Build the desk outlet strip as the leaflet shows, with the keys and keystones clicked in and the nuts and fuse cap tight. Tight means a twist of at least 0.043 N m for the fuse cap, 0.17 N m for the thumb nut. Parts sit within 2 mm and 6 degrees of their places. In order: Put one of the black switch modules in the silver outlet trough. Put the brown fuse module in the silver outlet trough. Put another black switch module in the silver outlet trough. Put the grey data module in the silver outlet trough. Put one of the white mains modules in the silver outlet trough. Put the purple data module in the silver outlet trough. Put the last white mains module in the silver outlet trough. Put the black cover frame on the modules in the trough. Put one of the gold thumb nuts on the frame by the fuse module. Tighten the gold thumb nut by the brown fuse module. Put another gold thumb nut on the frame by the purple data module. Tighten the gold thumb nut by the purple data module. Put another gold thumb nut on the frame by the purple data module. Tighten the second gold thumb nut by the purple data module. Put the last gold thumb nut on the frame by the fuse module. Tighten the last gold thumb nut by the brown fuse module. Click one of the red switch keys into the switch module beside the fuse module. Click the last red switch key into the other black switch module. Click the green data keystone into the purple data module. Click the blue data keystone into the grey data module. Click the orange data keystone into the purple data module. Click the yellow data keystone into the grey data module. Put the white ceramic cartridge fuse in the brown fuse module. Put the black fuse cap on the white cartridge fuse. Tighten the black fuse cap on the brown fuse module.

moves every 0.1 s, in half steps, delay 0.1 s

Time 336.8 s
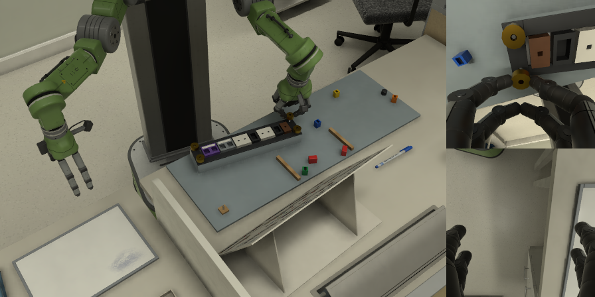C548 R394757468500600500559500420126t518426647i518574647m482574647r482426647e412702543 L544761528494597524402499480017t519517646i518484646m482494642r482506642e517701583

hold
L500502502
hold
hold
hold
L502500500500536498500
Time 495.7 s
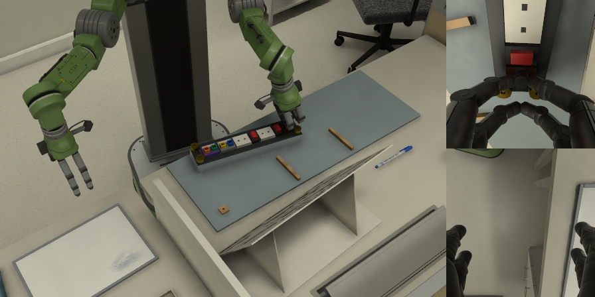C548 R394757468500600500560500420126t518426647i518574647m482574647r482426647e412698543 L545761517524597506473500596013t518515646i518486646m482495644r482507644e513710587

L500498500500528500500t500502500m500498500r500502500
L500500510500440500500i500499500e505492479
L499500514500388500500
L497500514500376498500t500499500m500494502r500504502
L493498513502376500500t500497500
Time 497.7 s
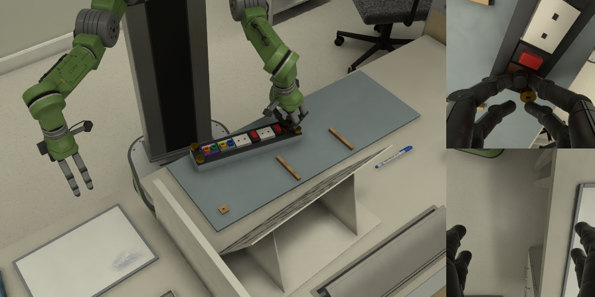C548 R394757468500600500560500420126t518426647i518574647m482574647r482426647e412697543 L544761519516597520421500561016t518516647i518484647m482487647r482513647e514703581

L506500491500612500500t500490496i500511496m500512495r500488495
L507500489498624500500t500492497i500511496r500490496
L503498488498624500500t500499500i500503499m500499500r500501500
L500498490500616500500t500502501i500499500m500493502r500507502
L499498494500574498500t500503500i500498500m500492502r500508502
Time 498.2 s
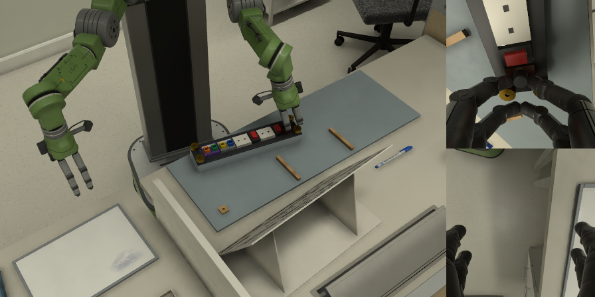C548 R394757468500600500559500420126t518426647i518574647m482574647r482426647e412697543 L545761515525597498505501600014t518515647i518484647m482493645r482507644e512712591

L500500498500530500500t500504500i500497500m500493502r500507502
Li500498500
L500500502500500500500
Li500501500
Li500502500
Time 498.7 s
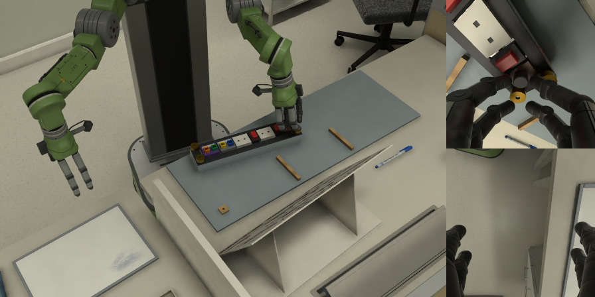C548 R394757468500600500559500420126t518426647i518574647m482574647r482426647e412697543 L545761514524597493528500596020t518518647i518482647m482485647r482515647e511713593

L501498504500492500500
L500498508500454500500
Re500498500 L500496510500410500500t500502501e506488464
L499496514500382498500
L497496514500376498500t500496500i500503500m500502500r500498500
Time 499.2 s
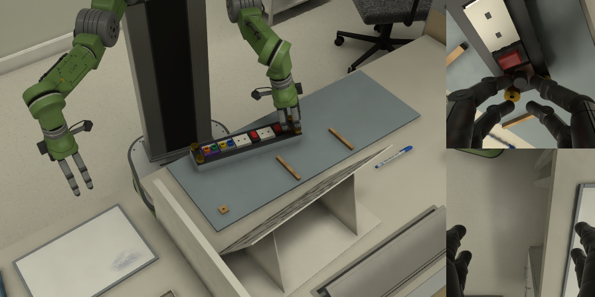C548 R394757468500600500559500420126t518426647i518574647m482574647r482426647e412697543 L545761516525597503486500599020t518519647i518483647m482485647r482515647e512710587

L493498513500376500500t500496499i500503499m500504499r500497499
L493498511498394500500t500492497i500509497m500509497r500491497
L499498506500470500500t500490496i500514495m500514495r500486495
L504498499500558500500t500489495i500515494m500514494r500486494
L506500493500608500500t500489496r500490496
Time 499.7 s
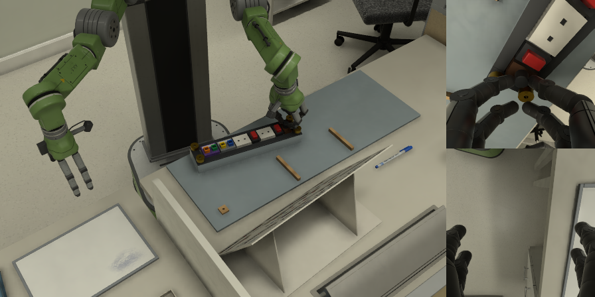C548 R394758468500600500560500420126t518426647i518574647m482574647r482426647e412697543 L544761518517596520423500564013t518515646i518486646m482493644r482508644e514703581

L507498489498622500500t500492497i500511496m500506497r500494497
L503498488500622500500t500498499i500504499m500502499r500498499
L502498490500604500500t500501500i500499500m500499500r500501500
L500500500500528500500t500502500i500499500m500498500r500502500
L500500508500442500500t500502500i500499500m500498500r500502500e503492478
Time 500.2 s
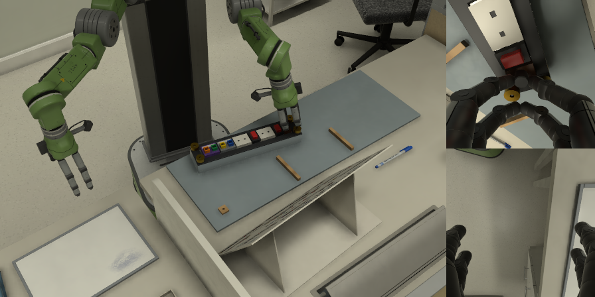C548 R394757468500600500559500420126t518426647i518574647m482574647r482426647e412697543 L545761515526597496514500599015t519516646i518485647m482493644r482507644e512712591

L497500514500390500500e510480457
L497498514500378500500t500497500m500495502r500505502
L495498513500378500500t500498500i500503499m500498502r500502502
L493498513500396500500t500494498i500509497m500504499r500496499
L497498505500474500500t500491496i500515494m500512495r500488495
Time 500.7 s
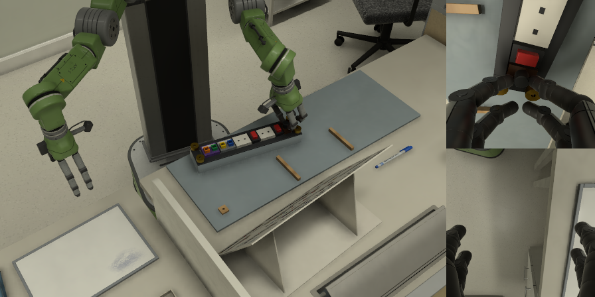C548 R394758468500600500559500420126t518426647i518574647m482574647r482426647e412696543 L544761518518597519428500570016t518516647i518484646m482489646r482511646e514704581

L505498497500560500500t500490496m500512495r500488495
L506498491500610500500t500490496i500515494m500510496r500491496
L505498489500622500500t500493497i500511496m500507497r500494497
L503498488500620500500t500498499i500504499m500502499r500498499
L500498490500604500500t500501500i500499500m500499500r500501500
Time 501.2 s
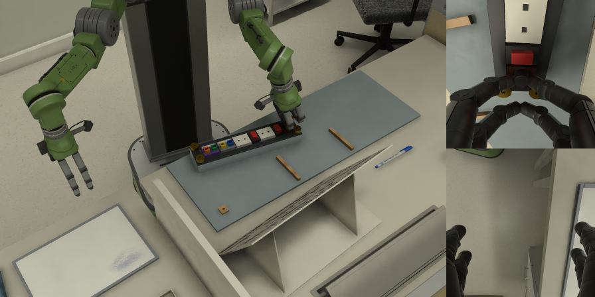C548 R394757468500600500559500420126t518426647i518574647m482574647r482426647e412696543 L545761516526597505483500598013t518515646i518486646m482494644r482506644e512712589

L500500500500526500500t500502500i500499500m500498500r500501500e498514510
L500500510500442500500i500499500r500501500
L499500514500390500500
L497498514500378500500t500498500m500495502r500505502
L493498513498378500500t500496500
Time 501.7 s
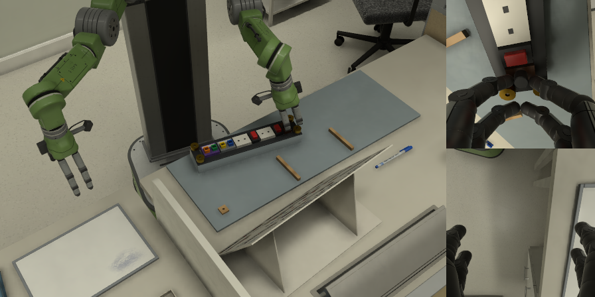C548 R394757468500600500559500420126t518426647i518574647m482574647r482426647e412696543 L545761517524597510463500593017t518517646i518484647m482492644r482508644e513708584

L493498513500396500500r500504502
L499498506500474500500t500498499i500505498m500503499r500497499
L505498497500558500500t500495497i500511496m500509496r500491496
L506500491498610500500t500492496i500515494m500514494r500486494
L507500489500622500500t500493497i500510496m500508497r500492497
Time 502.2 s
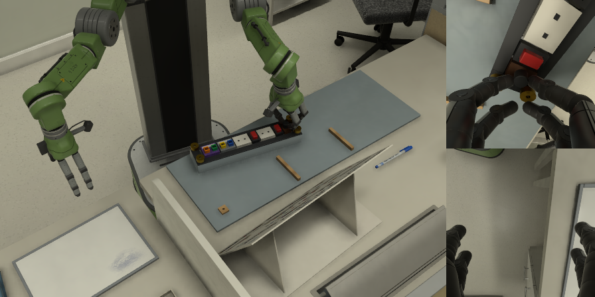C548 R394757468500600500560500420126t518426647i518574647m482574647r482426647e412696543 L544761518521597515442500582014t518515646i518485646m482493644r482507644e513707585

L502498490500622500500t500498500i500502499m500499501r500501501
L500498490500604500500t500501501i500498501m500495502r500505502
L500498500500526500500t500502500i500498500m500495501r500505501e498516508
L500500508500442500500r500504501
L497500514500392500500t500501500
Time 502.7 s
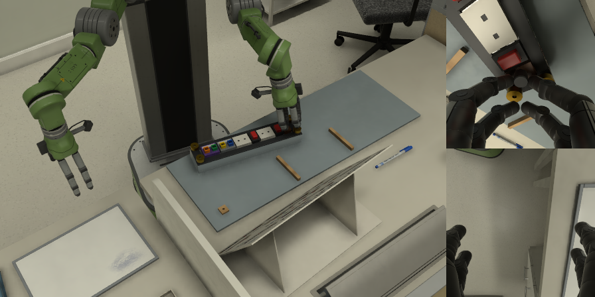C548 R394757468500600500559500420126t518426647i518574647m482574647r482426647e412697543 L545761515526597499504500600017t518516646i518483646m482490645r482510645e512713589

L495498513500378500500t500498501m500498502r500502502
L495498513500378500500t500496501i500499501
L493498511500396500500t500499500i500500501m500498501r500501500
L499498506500474500500t500497498i500506499m500505498r500494498
L505498497500558500500t500493496i500512495m500511495r500488495
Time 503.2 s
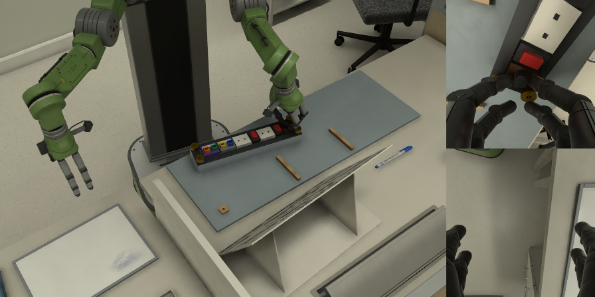C548 R394757468500600500560500420126t518426647i518574647m482574647r482426647e412697543 L544761518517597520423500564017t518516647i518483647m482487647r482513647e514704581

L508500492500608500500t500490496i500515494m500514494r500486494
L507498489498622500500t500493497i500510496m500507497r500493497
L502498490498622500500t500498499i500502499m500499500r500501500
L500498492500604500500t500501501i500498501m500495502r500505502
L500498498500526500500t500502501i500498501m500495502r500505502
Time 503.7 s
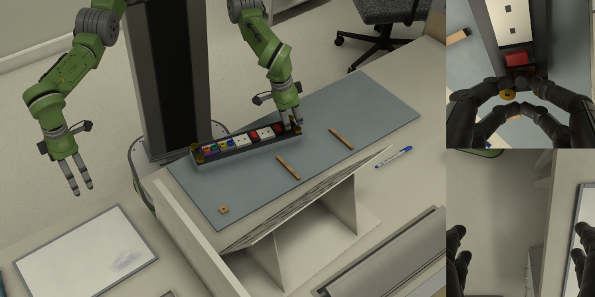C548 R394757468500600500560500420126t518426647i518574647m482574647r482426647e412697543 L545761515526597499502501600014t519515646i518485646m482493644r482507644e512712591

L500500508500442500500t500502500i500498500m500496501r500505501e506496475
L497500514500392500500e510484457
L497500514500378500500t500496500i500503500m500498501r500502501
Re500504500 L495498513500378500500t500497500i500505499m500502500r500497500e509472471
L493498513500396500500t500494498i500509497m500507498r500492498
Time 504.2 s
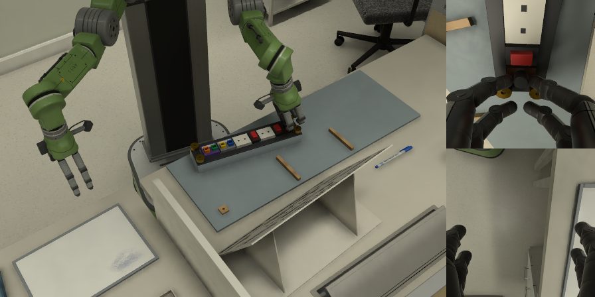C548 R394757468500600500559500420126t518426647i518574647m482574647r482426647e412697543 L545761518522597514444500583016t519516647i518484647m482488646r482512646e514708583

L499498504500474500500t500491496i500513495m500513495r500487495e503482488
L505498497500558500500i500514494m500512494r500488494
L506498491500610500500t500490496i500514495m500510496r500490496
L506498491500622500500t500492497i500511496m500507497r500493497
L503498488500622500500t500498499i500504499m500502499r500498499
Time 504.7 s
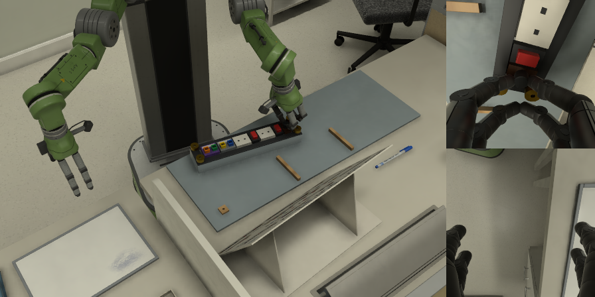C548 R394757468500600500560500420126t518426647i518574647m482574647r482426647e412697543 L545761517524597510462500592013t519514646i518486646m482494644r482506644e513711587

L500498490500612500500t500501500i500499500m500499500r500501500
L499498494500572500500t500502500i500499500m500498500r500502500
Lt500502500i500498500m500498500r500502500
hold
L502500502500500500500
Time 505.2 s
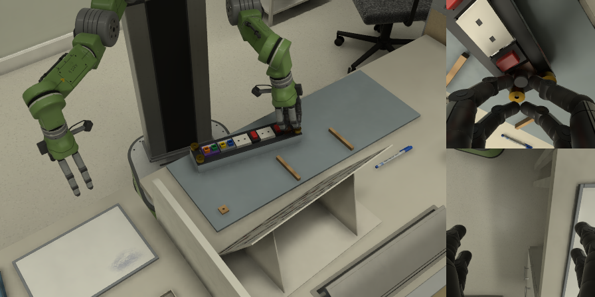C548 R394757468500600500559500420126t518426647i518574647m482574647r482426647e412697543 L545761514525597494524500597018t519517646i518483646m482491644r482508644e512715592

Lt500499500
Li500501500m500495501r500506501
L500500502500492500500m500494502r500507502
L501500506500456500500
L500498510500416500500m500496501
L497498514500388500500m500498500
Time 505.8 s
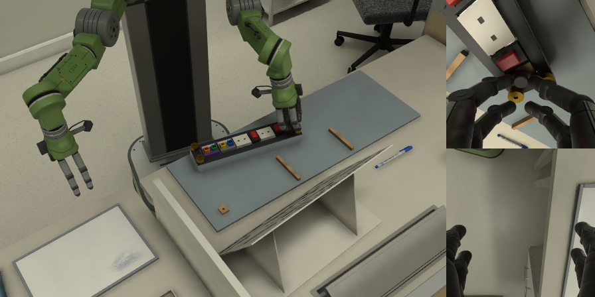C548 R394757468500600500560500420126t518426647i518574647m482574647r482426647e412697543 L545761515526597499504500600017t519516646i518484647m482486646r482514646e512712589

L495498515500380498500t500498500i500503500m500502500r500498500
Re500502500 L495498513500380498500t500498499i500504499m500503499r500497499e512462456
L493498511500398500500t500494498i500509497m500509497r500491497
L499498504498472500500t500490496i500514494m500513495r500487495
L504498499498554500500i500514494r500488495
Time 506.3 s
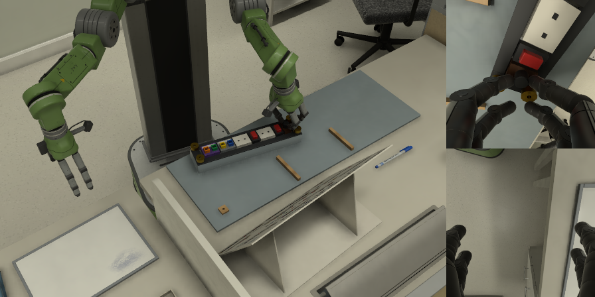C548 R394757468500600500560500420126t518426647i518574647m482574647r482426647e412697543 L544761518517596520425500566015t519516646i518485646m482488645r482512645e514705581

L506498493500606500500t500489496m500508497
L504498491500620500500t500492497i500511496m500505498r500495498
L505498489500618500500t500498499i500504499m500502499r500498499
Re500498498 L502498490500600500500t500501500i500499500m500499500r500501500e494536534
L500498498500526500500t500502500i500499500m500498500r500502500
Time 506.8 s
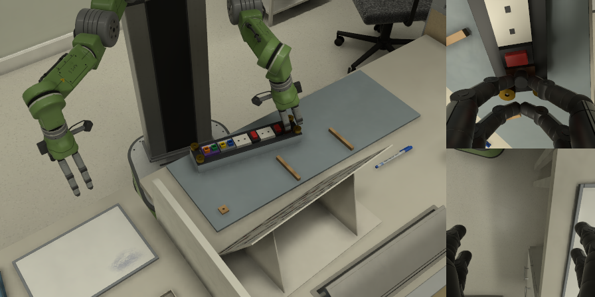C548 R394757468500600500560500420126t518426647i518574647m482574647r482426647e412697543 L545761516526597502492500600013t519515646i518486646m482494643r482506644e512712589

L500500508500444500500r500501500
L497498512500394500500
L496500516500380500500t500498500m500495503r500505503
L493498515500382500500t500496500
L493498513500400500500
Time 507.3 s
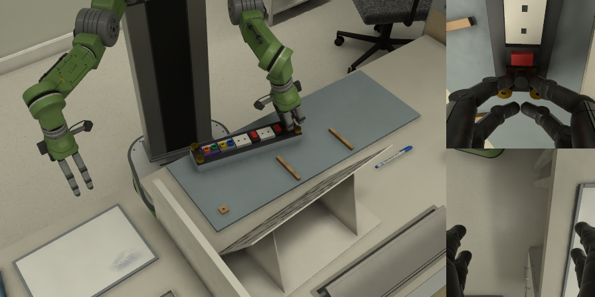C548 R394758468500600500560500420126t518426647i518574647m482574647r482426647e412697543 L545761518522596514444500583016t519516646i518484646m482490645r482510645e514707582

L499498504500474500500t500498499i500506498m500502499r500497499
L505500497500556500500t500495497i500512495m500509496r500490496
L506500491500606500500t500492496i500516494m500513494r500486494
L506498491500620500500t500493497i500511496m500508497r500492496
L505498489500620500500t500498500i500503500m500499501r500501501
